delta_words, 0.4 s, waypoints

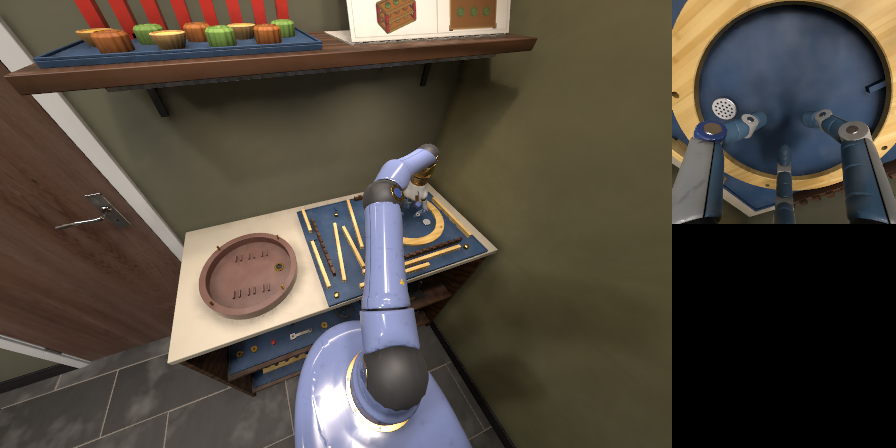R 298 631 664, 0 100 0, -76 0 65, 45, tips 0 -31 147, 26 16 147, -26 16 146. Base. Camera 1530, 0 73 69, 100 0 0

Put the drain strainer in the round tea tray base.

R right 50 up 7 near 22 open 1t500499499i500500500m500500500 B500500500
